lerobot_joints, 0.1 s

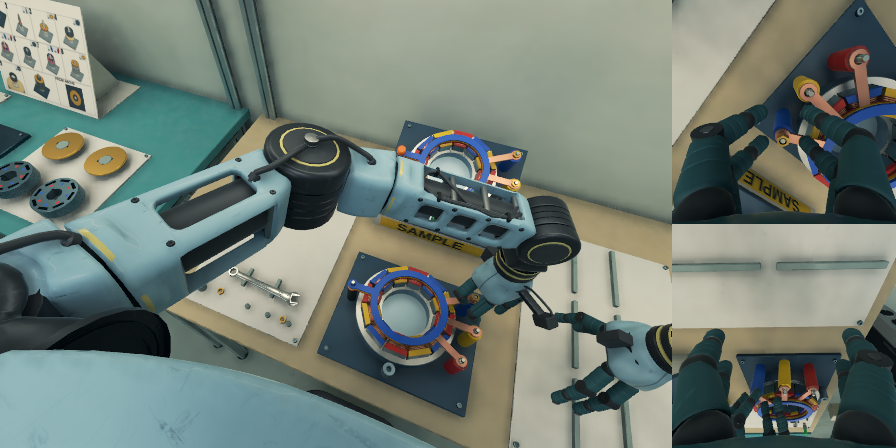R joints 77 86 -103 123 -93 60 36, 351 -291 987, 0 26 -97, -100 1 0, 112, tips 19 -66 132, 19 66 131, -19 66 131, -19 -66 131. L joints 77 -12 -101 64 86 -75 29, 397 -149 978, -7 -5 -100, -66 75 0, 32, tips 18 24 131, 19 -24 131, -19 -24 131, -19 24 131. Torso joints 843. Base. Camera 119 23 1531, 51 21 -83, 38 -93 0
{"right_j1.pos": 77.1, "right_j2.pos": 85.8, "right_j3.pos": -102.6, "right_j4.pos": 123.3, "right_j5.pos": -92.7, "right_j6.pos": 60.3, "right_j7.pos": 35.6, "right_grip.pos": 100, "right_thumb_x.pos": 18.9, "right_thumb_y.pos": -66.4, "right_thumb_z.pos": 131.5, "right_index_x.pos": 18.6, "right_index_y.pos": 65.7, "right_index_z.pos": 131.4, "right_middle_x.pos": -18.6, "right_middle_y.pos": 65.7, "right_middle_z.pos": 131.4, "right_ring_x.pos": -18.6, "right_ring_y.pos": -66.0, "right_ring_z.pos": 131.1, "left_j1.pos": 76.9, "left_j2.pos": -12.4, "left_j3.pos": -100.5, "left_j4.pos": 64.3, "left_j5.pos": 85.9, "left_j6.pos": -75.4, "left_j7.pos": 29.5, "left_grip.pos": 29, "left_thumb_x.pos": 18.5, "left_thumb_y.pos": 24.4, "left_thumb_z.pos": 130.8, "left_index_x.pos": 18.6, "left_index_y.pos": -23.7, "left_index_z.pos": 130.9, "left_middle_x.pos": -18.6, "left_middle_y.pos": -24.2, "left_middle_z.pos": 131.2, "left_ring_x.pos": -18.6, "left_ring_y.pos": 24.3, "left_ring_z.pos": 131.2, "t1.pos": 843.3, "forward.pos": 0.0, "left.pos": 0.0, "turn_left.pos": 0.0}

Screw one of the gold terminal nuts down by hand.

{"right_j1.pos": 77.1, "right_j2.pos": 85.7, "right_j3.pos": -102.6, "right_j4.pos": 123.3, "right_j5.pos": -92.7, "right_j6.pos": 60.3, "right_j7.pos": 35.6, "right_grip.pos": 100, "right_thumb_x.pos": 19.0, "right_thumb_y.pos": -66.3, "right_thumb_z.pos": 131.6, "right_index_x.pos": 18.6, "right_index_y.pos": 65.6, "right_index_z.pos": 131.5, "right_middle_x.pos": -18.6, "right_middle_y.pos": 65.6, "right_middle_z.pos": 131.5, "right_ring_x.pos": -18.6, "right_ring_y.pos": -66.6, "right_ring_z.pos": 131.2, "left_j1.pos": 76.6, "left_j2.pos": -11.9, "left_j3.pos": -100.3, "left_j4.pos": 65.0, "left_j5.pos": 83.3, "left_j6.pos": -73.2, "left_j7.pos": 62.6, "left_grip.pos": 28, "left_thumb_x.pos": 18.5, "left_thumb_y.pos": 24.4, "left_thumb_z.pos": 130.8, "left_index_x.pos": 18.6, "left_index_y.pos": -23.8, "left_index_z.pos": 130.8, "left_middle_x.pos": -18.6, "left_middle_y.pos": -24.2, "left_middle_z.pos": 131.2, "left_ring_x.pos": -18.6, "left_ring_y.pos": 24.2, "left_ring_z.pos": 131.3, "t1.pos": 843.6, "forward.pos": -0.1, "left.pos": 0.0, "turn_left.pos": 0.0}
